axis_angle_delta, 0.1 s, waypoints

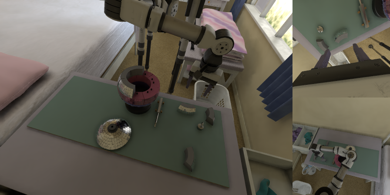R 594 237 176, -2 0 -100, -29 -96 1, 72. Base. Camera 1069 97 604, -64 -12 -76, -26 96 7

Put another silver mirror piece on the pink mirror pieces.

position: 0.2 2.8 -1.5; rotation: 0.16 -0.15 0.98 3.6
base: 0.0 0.0 0.0
